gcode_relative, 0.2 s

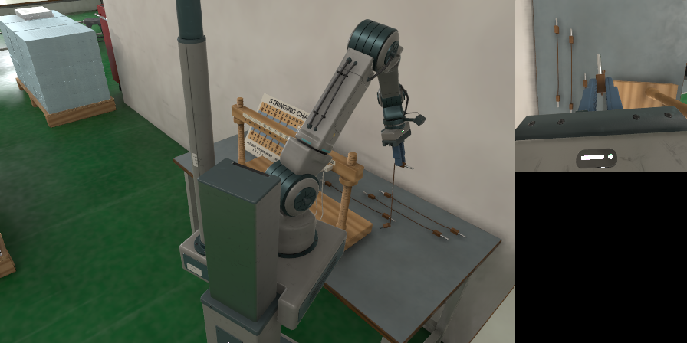R 544 -156 318, -5 -34 -94, -99 16 -1, 13. Base. Camera -604 -345 977, 70 46 -55, 55 -83 0

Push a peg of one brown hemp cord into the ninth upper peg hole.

G91 G1 X-5.2 Y-4.7 Z11.4 A0.0 B0.0 C1.8 S0.0
